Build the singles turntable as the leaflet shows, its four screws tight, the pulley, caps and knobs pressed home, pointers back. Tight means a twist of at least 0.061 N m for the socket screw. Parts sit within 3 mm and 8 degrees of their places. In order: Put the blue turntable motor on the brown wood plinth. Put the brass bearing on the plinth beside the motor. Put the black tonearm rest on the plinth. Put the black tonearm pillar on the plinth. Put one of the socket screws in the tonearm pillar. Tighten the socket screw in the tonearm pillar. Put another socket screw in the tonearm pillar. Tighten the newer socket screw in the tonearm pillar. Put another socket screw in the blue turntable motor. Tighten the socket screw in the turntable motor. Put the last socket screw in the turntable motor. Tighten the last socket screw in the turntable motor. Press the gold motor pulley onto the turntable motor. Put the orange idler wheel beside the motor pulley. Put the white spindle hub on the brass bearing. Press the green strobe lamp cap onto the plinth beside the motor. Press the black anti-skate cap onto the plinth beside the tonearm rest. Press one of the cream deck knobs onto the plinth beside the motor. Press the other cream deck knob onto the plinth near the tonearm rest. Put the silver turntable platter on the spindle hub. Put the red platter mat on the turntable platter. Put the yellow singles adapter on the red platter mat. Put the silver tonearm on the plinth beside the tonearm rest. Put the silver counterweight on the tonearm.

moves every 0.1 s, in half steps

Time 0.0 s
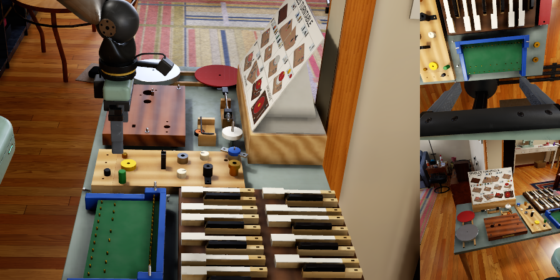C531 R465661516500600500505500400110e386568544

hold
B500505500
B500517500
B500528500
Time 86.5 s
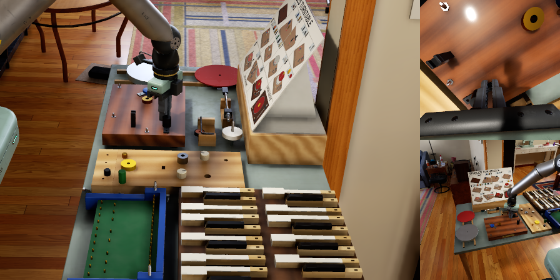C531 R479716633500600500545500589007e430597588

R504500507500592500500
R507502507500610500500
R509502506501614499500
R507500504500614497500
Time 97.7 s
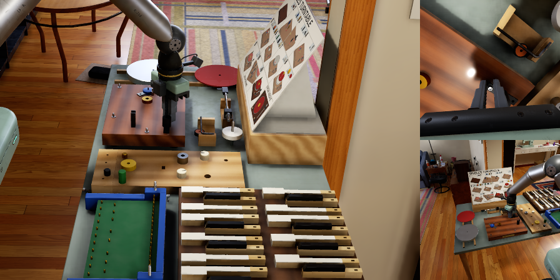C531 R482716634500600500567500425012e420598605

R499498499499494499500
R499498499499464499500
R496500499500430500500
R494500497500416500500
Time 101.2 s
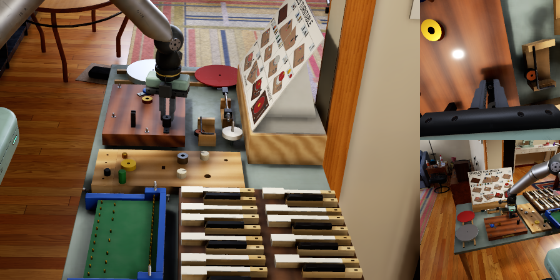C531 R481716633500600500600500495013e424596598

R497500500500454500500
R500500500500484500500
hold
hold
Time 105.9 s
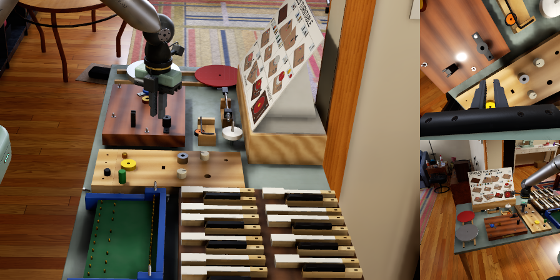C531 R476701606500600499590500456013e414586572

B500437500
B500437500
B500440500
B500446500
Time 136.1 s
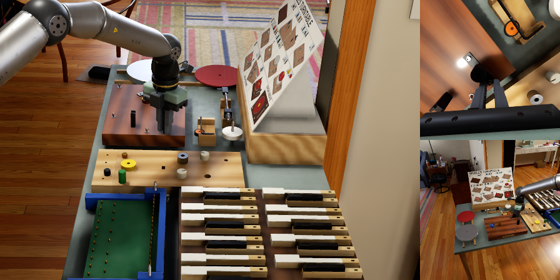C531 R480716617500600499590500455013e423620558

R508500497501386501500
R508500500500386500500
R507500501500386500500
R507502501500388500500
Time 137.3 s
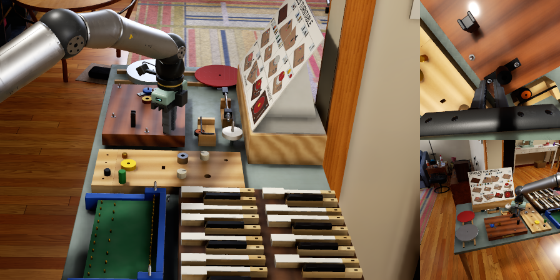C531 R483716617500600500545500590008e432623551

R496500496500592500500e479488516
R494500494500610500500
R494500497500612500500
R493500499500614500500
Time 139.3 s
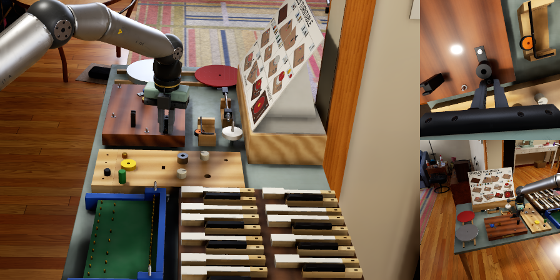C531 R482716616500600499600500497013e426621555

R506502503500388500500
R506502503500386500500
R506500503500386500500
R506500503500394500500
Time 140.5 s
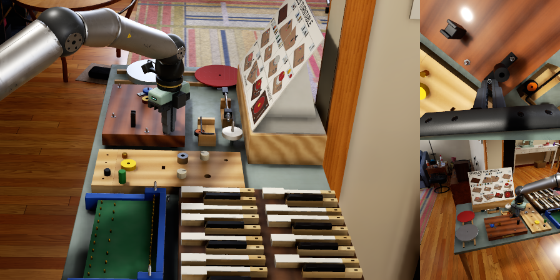C531 R483716617500600499571500570007e430623552

R491498497500614500500
R493498499500614500500
R492498500500614500500
R493498501500614500500
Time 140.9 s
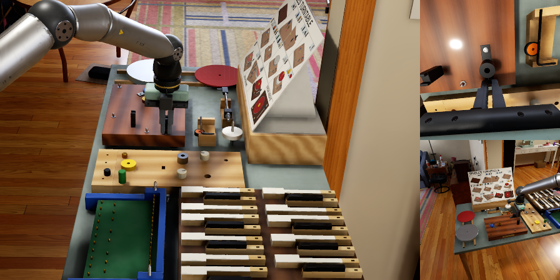C531 R481716616500600499600500491007e425620556

R493498504500614500500
R494500506500612500500
R494500506500606500500
R499500504500566500500
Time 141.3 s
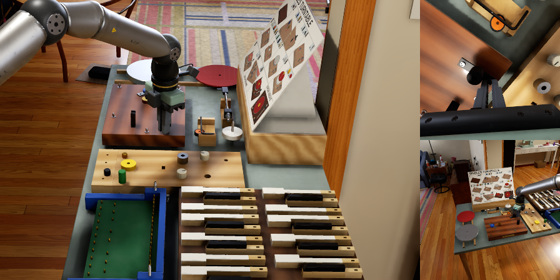C531 R480716617499600500559500420007e421621560

R501500501500522500500
hold
hold
R503500497501452499514
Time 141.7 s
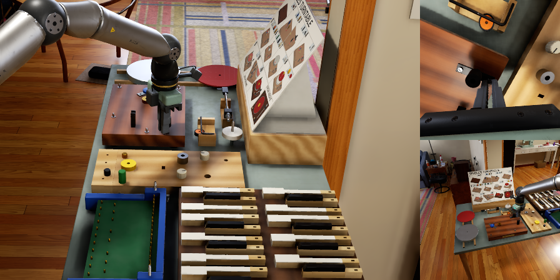C531 R480716617499600500551500414007e420621560

R506498494501404499506
R507500496500386500500
R508500497500384500500e520504486
R508500500500386500500
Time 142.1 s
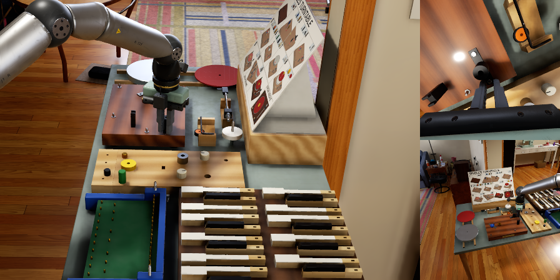C531 R481716616500600500597500476013e424620556

R507500501500386500500
R507502501500386500500
R506502503500388500500
R504500504500386500500
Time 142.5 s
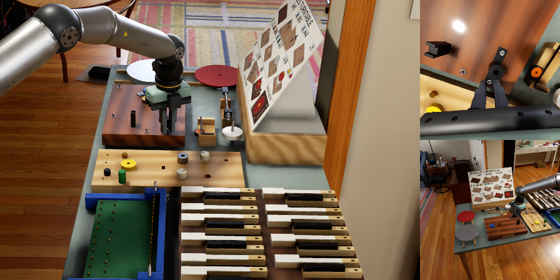C531 R482716617500600499581500558013e429622553

R504500504500394500500
R503500503501436499500
R501500501501478499500
hold
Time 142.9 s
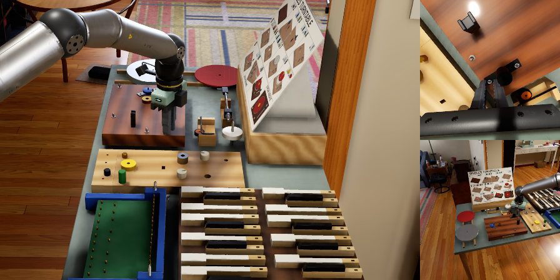C531 R483716617501600500542500591013e432623551

R500500500
R500500500500508500487
R497500497500548500500
R497500494500592500500
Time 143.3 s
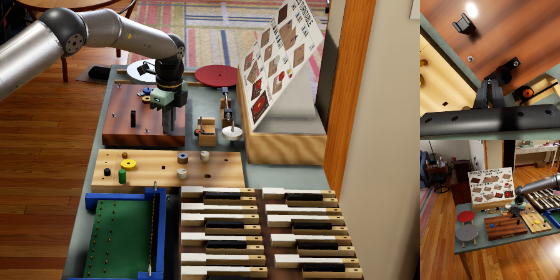C531 R483716617501600500556500583007e431623551

R496500496500610500500
R494500497500612500500
R493498499500614500500
R494498500500614500500
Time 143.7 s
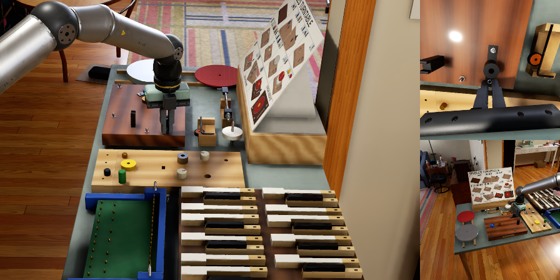C531 R482716616500600500599500513007e427621554

R493498501500614500500e473498524
R493498504500614500500
R494498506500614500500
R494498506500606500500
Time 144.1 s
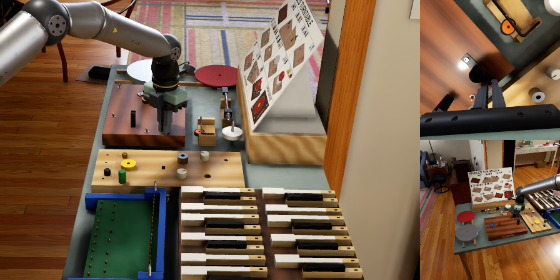C531 R480716617500600499573500432007e421621559

R499498504500564500500
R499498501500522500500
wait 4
R500496500
hold
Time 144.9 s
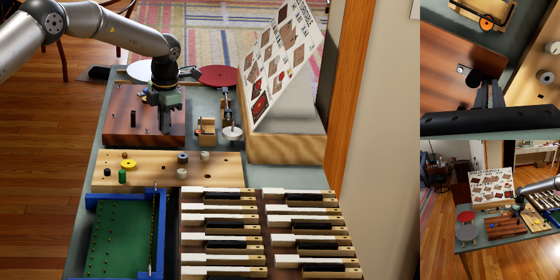C531 R480716617499600499551500414007e420621560

hold
R503496497501452499514
R504496496500404500506
R506496494500388500500
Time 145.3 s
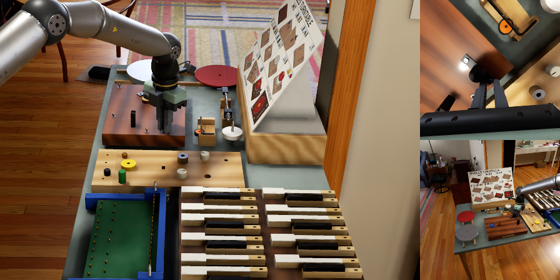C531 R480715617500600499578500437013e422620558

R507502496500386500500
R507500496500386500500
R507502499500386500500
R507500501500388500500e518506487
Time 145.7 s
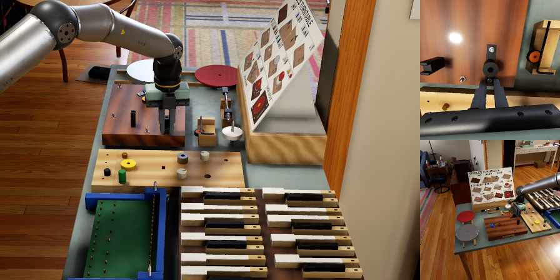C531 R482715616500600500596500529013e427620554

R506500503500388500500
R504500504500386500500
R504502504500394500500
R501502504500434500500
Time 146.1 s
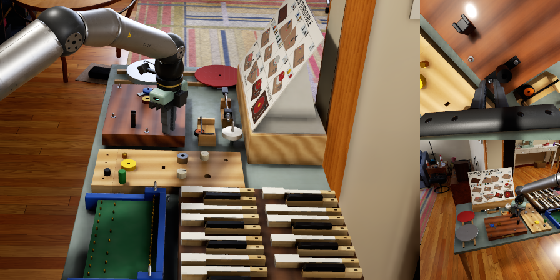C531 R483715617501600500551500586013e431622551

R500500503
R500498500500498500500
R501500499
R501500499500508500487
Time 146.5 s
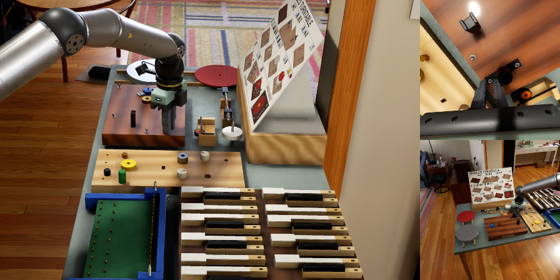C531 R483715617500600500543500590013e432623551

R500500497500548500500
R496500496500592500500
R494500494500610500500
R493500496500612500500
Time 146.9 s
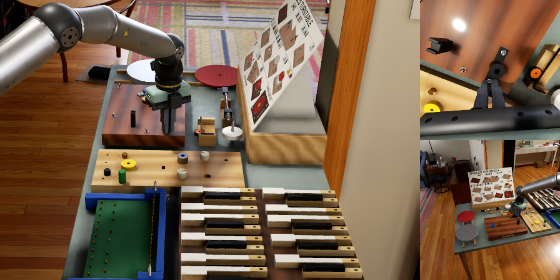C531 R482715616500600500590500544006e429621552

R493500499500614500500
R492500500499614501500
R493500501499614501500e473500524
R493500504500614500500
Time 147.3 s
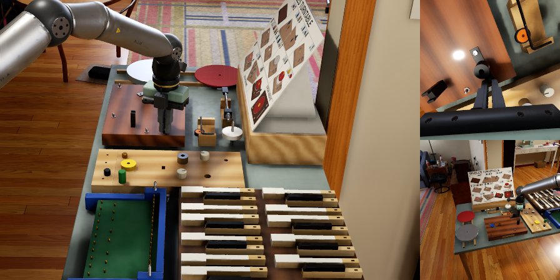C531 R480715616499600499591500460006e424620556

R494500506500614500500
R497500506500606500500
R499500504500564500500
R501500501500522500500
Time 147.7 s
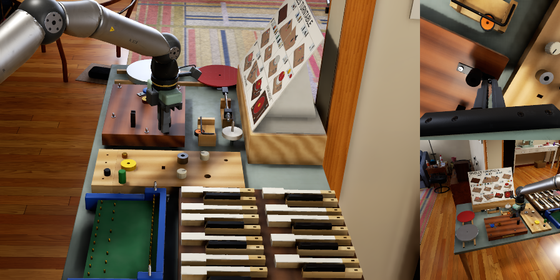C531 R480715617499600500552500415006e420620560

R501500501
hold
R503500500501492499514
R504500499501454499506
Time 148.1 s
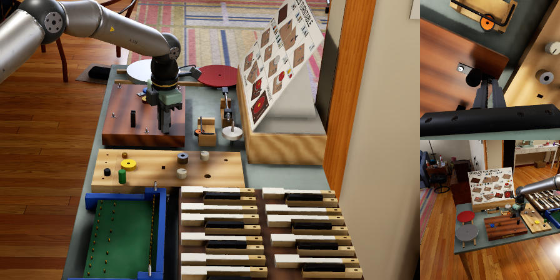C531 R480715617499600500552500415008e420620560

R506500497500416500500
R504500496500400500500
R504500496500396500500
R506500497500396500500
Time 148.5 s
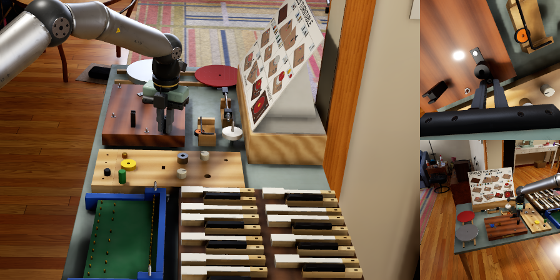C531 R481715616500600499598500478012e424620556

R507500499500396500500
R507500501500396500500
R506500503500396500500
R506502503500396500500e514508491
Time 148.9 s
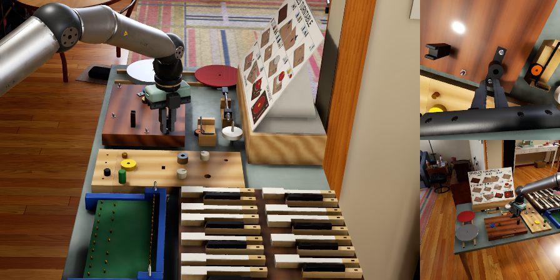C531 R482715617500600499584500554012e429621553

R507500504500404500500
R504500504500440500500
hold
hold
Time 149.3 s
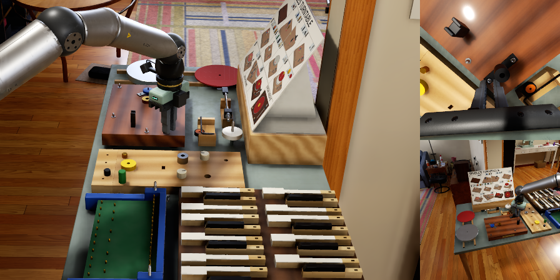C531 R483715617500600499559500581012e431623552

hold
hold
hold
R500502500
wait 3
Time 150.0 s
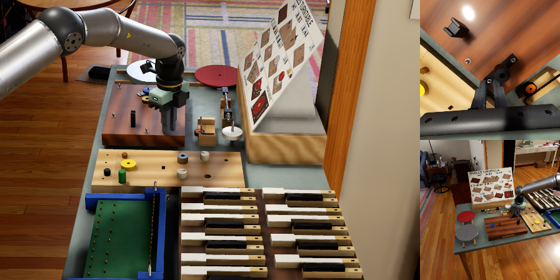C531 R483716617500600499559500580012e431623552

R497500497500548500488
R494500494500598500500
R493500496501616499500
R491500497501616499500
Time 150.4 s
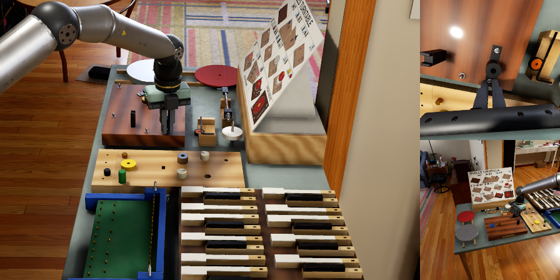C531 R482716616500600500597500524007e428621554

R492500500500616500500
R493500501499616501500
R494500503499618501500
R496498504500610500500
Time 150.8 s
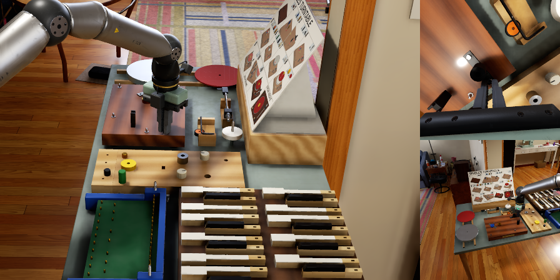C531 R480716616499600499586500448007e423620558

R499498504501566499500
R501498501501522499500
R503498500500504500500
hold
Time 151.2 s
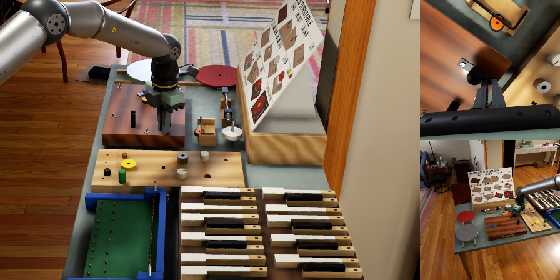C531 R480716617499600499566500425007e421620559

hold
R504498499501450499514
R507500496501400499505e515498487
R508500494500382500500
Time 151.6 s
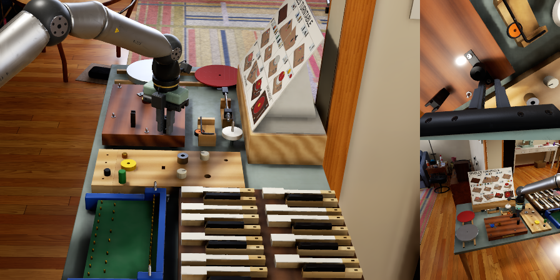C531 R481716616500600500593500464012e423620557

R507502499500382500500
R508500500500384500500
R507500501500382500500
R506500503500384500500
